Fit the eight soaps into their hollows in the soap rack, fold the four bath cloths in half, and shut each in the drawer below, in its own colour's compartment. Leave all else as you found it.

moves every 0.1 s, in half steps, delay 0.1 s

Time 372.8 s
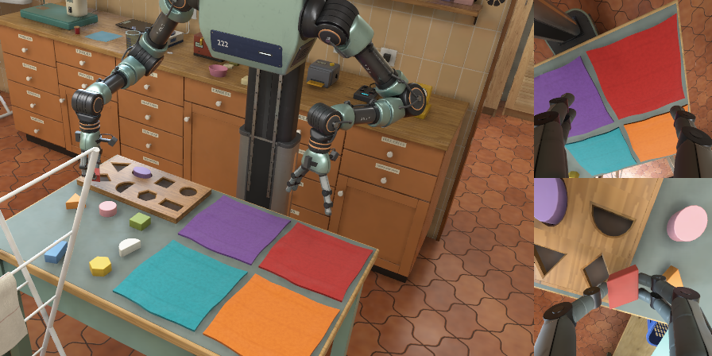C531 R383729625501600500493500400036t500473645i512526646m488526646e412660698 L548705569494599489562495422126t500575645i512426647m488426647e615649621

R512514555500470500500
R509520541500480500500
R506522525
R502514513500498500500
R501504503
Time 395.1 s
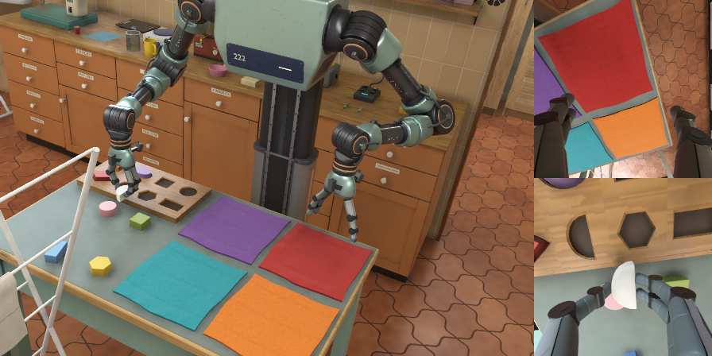C531 R410730606500600500587500450028t500478645i512522646m488523646e432658681 L561705542494599489562495422126t500575645i512426647m488426647e629649594

R479504582501492498500
R483510570500492500500
R488518551
R494522530
R498514512
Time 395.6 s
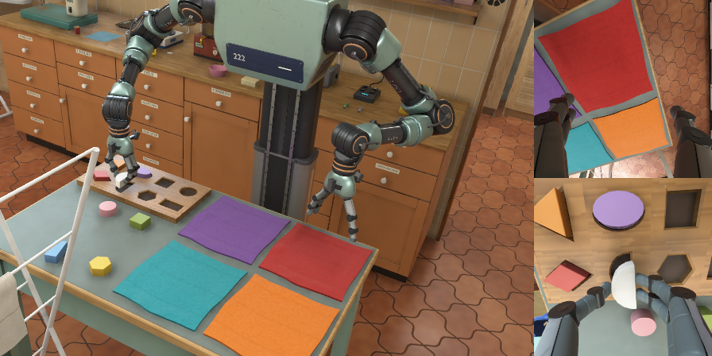C531 R405733626500600501590500456028t500478645i512522646m488523646e417635693 L561705542494599489562495422126t500575645i512426647m488426647e628649594

hold
hold
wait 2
R501498498
hold
R503498499
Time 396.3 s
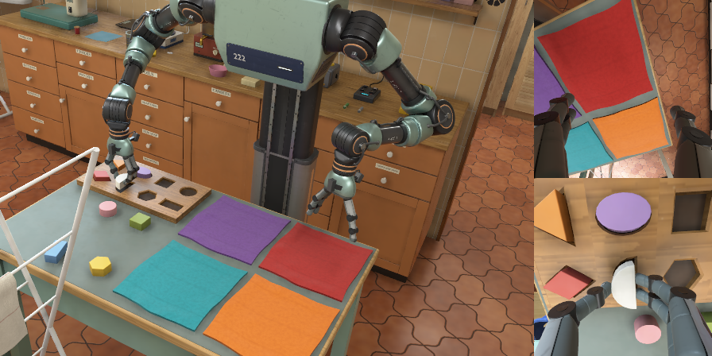C531 R404735627500600501590500456028t500478645i512522646m488523646e418636694 L561705542494599489562495422126t500575645i512426647m488426647e628649594

hold
hold
hold
R502502501
R502504501500502500500
R502506501501504498500
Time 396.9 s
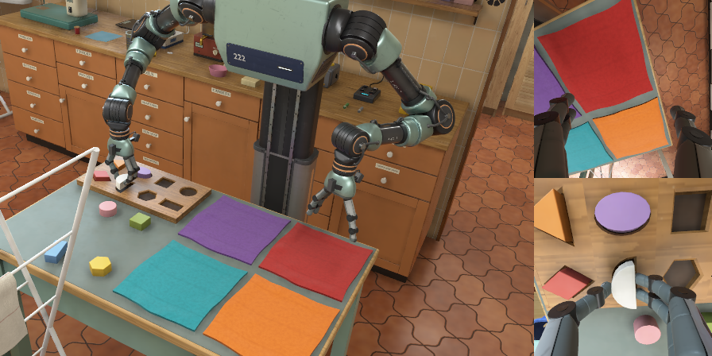C531 R404735627500600501590500456028t500478645i512522646m488523646e418636694 L561705542494599489562495422126t500575645i512426647m488426647e628649594

R502508501
R502508501500502500500
R502508501
R502508501
R502506501
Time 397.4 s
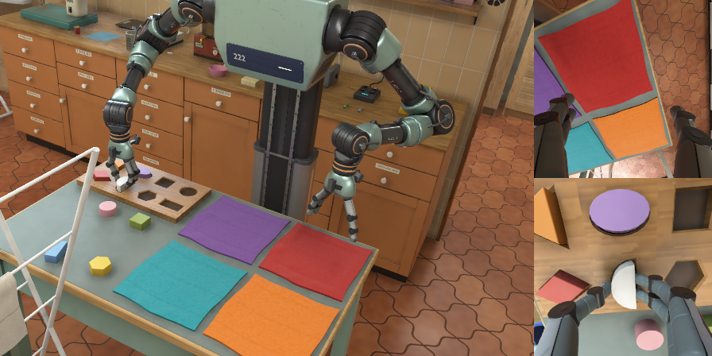C531 R405737627501600501589499454028t500478645i512522646m488523646e421639694 L561705542494599489562495422126t500575645i512426647m488426647e628649594

hold
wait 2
Rt500506498i500495499m500495499
Rt500501500i500499500m500499500
Rt500498500i500501500m500502500
Rt500497500i500503500m500503500
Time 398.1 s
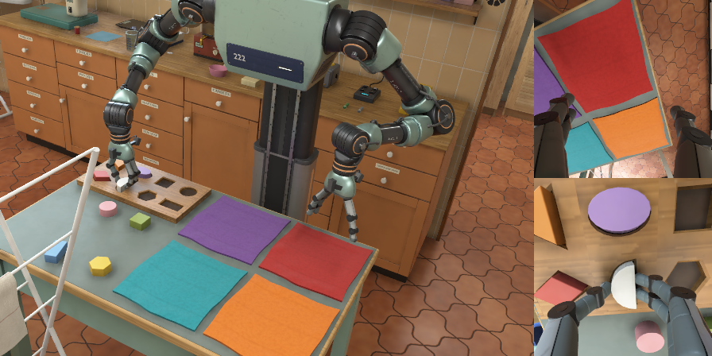C531 R405738627501600501589500454030t500477645i512523647m488524647e422640693 L561705542494599489562495422126t500575645i512426647m488426647e628649594

Rt500497500i500504500m500504500
Rt500492500i500508500m500507500
hold
hold
hold
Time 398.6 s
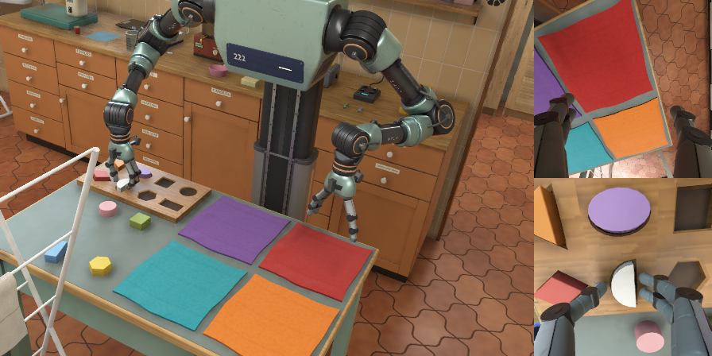C531 R405738627501600501589500454045t500469645i512531647m488531647e422640693 L561705542494599489562495422126t500575645i512426647m488426647e628649594

Rt500499500
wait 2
R500486500t500492500i500508500m500508500
R501472498
R502464484t500493500
R504462465
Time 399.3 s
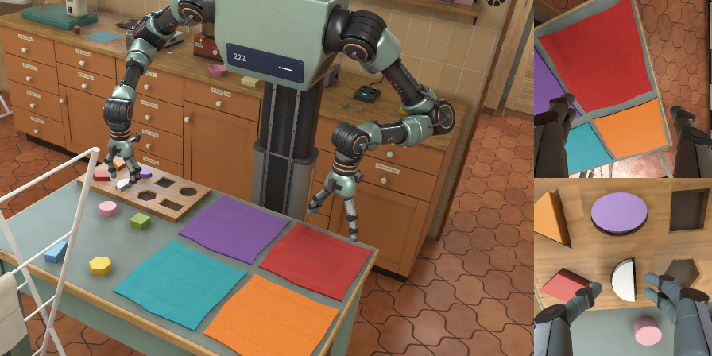C531 R405735627501600501589500454060t500461645i512538647m488538647e419637694 L561705542494599489562495422126t500575645i512426647m488426647e628649594

R504464442
R505472427
R506484419
R505494415
R506500417
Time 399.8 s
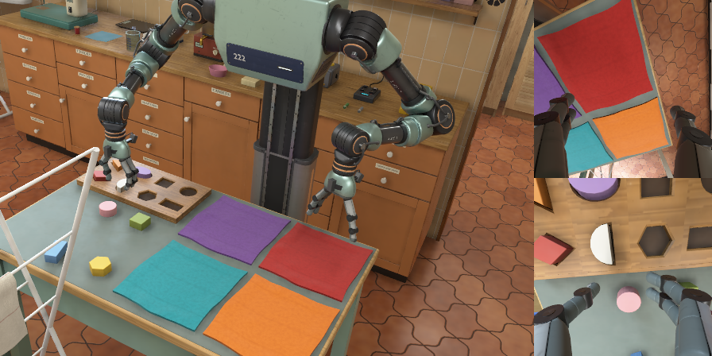C531 R406728608501600501589499454063t500459645i512540647m488540647e423649685 L561705542494599489562495422126t500575645i512426647m488426647e628649594

R509500416
R509500416499502502500
R508498414
R508496414
R506496413
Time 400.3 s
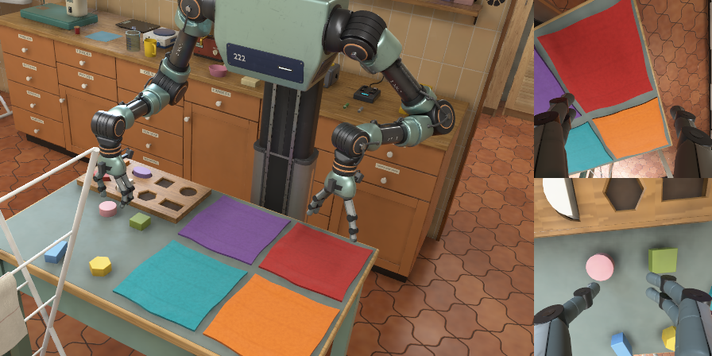C531 R408728587501600501588500453063t500459645i512540647m488540647e438669661 L561705542494599489562495422126t500575645i512426647m488426647e628649594

R507498409
R506498411
R508498414
R507500415
R506500419
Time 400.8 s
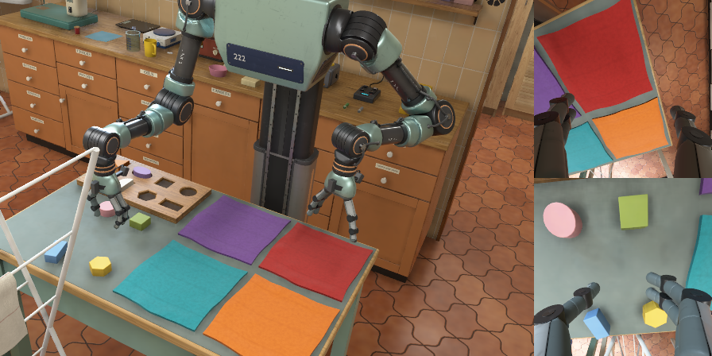C531 R410728560501600501588500453063t500459645i512540647m488540647e445673634 L561705541494599489562495422126t500575645i512426647m488426647e628649594

R506498417
R504502417
R502506418499502502500
R502510429
R503514446
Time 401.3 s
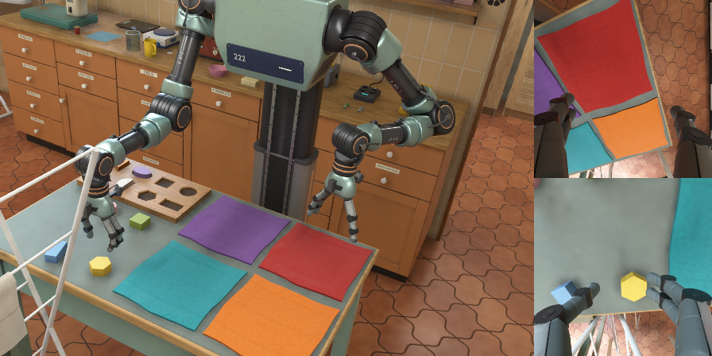C531 R411729537500600501588500452063t500459645i512540647m488540647e447668610 L561705541494599489562495422126t500575645i512426647m488426647e629649594

R504518465
R502518482
R500510494
R500502500
hold
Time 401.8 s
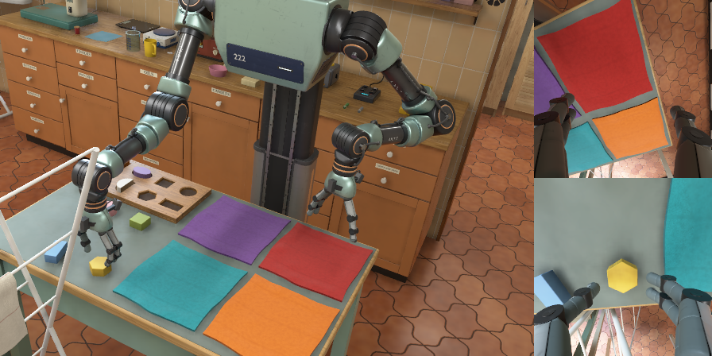C531 R411733529500600501588501452063t500459645i512540647m488540647e446663601 L561705541494599489562495422126t500575645i512426647m488426647e629649594

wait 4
R499498504
hold
hold
hold
R501506504
R501516504501500498500
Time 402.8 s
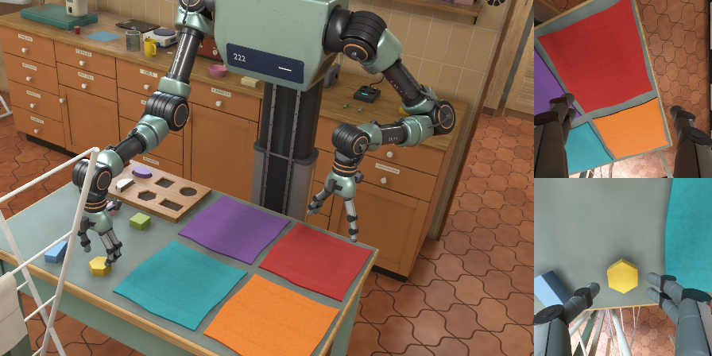C531 R411733530500600501588500452063t500459645i512540647m488540647e446663601 L561705541494599489562495422126t500575645i512426647m488426647e629649594

R501526504
R501528504
R501526503
R501518503
R501508503
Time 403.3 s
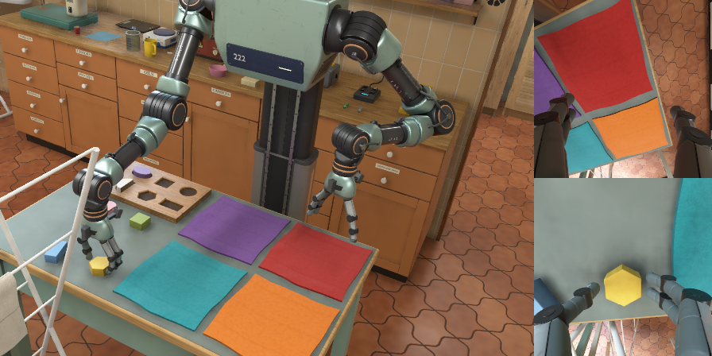C531 R412740530501600501588500452063t500459645i512540647m488540647e445662600 L561705541494599489562495422126t500575645i512426647m488426647e629649594

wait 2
Rt500504500i500496500m500496500
Rt500505500i500495500m500495500
Rt500505500i500495500m500495500
Rt500505500i500495500m500495500
Rt500505500i500495500m500495500
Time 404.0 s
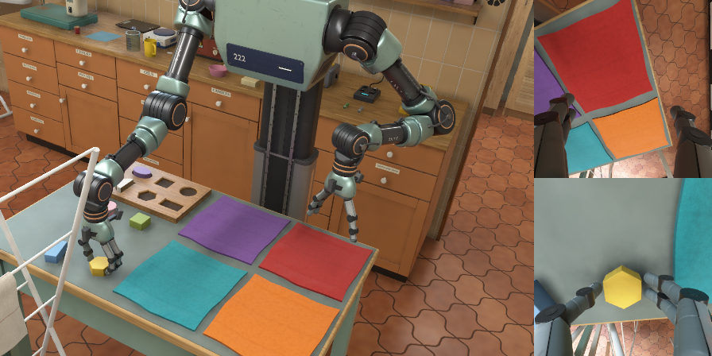C531 R412742530501600501588500452055t500463645i512536647m488536647e445662600 L561705541494599489562495422126t500575645i512426647m488426647e629649594

Rt500505500i500495500m500495500
Rt500505500i500495500m500495500
Rt500501500i500499500m500499500
Rt500506499i500496499m500496499
Rt500511497i500492498m500492498
Rt500514496i500489497m500490497
Rm500490498
Rt500514497i500489498m500489498
hold
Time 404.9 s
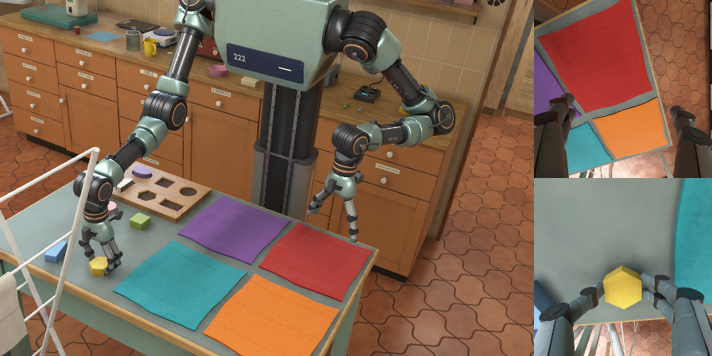C531 R412742530501600501588500452045t500468645i512531646m488531646e445662600 L561705541494599489562495422126t500575645i512426647m488426647e629649594

hold
R500482500
R499464502
R504452518500496500500
R507450541500490500500
R511460565500484500500
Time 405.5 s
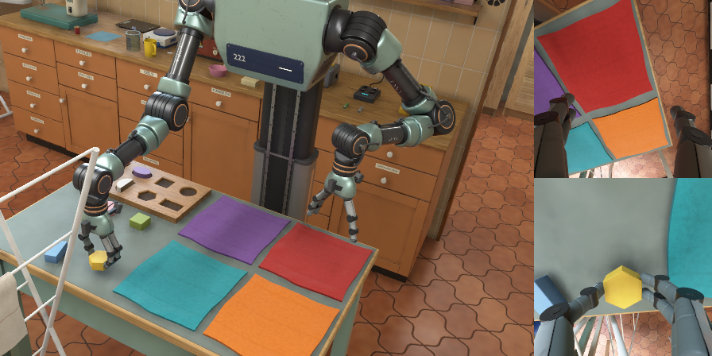C531 R412735531501600501588500453045t500469645i512531647m488531646e446664603 L561705541494599489562495422126t500575645i512426647m488426647e629649594

R515472584500480500500
R515486595500480500500
R514494596500482500500
R515498595502484501500
R517498593503484499500
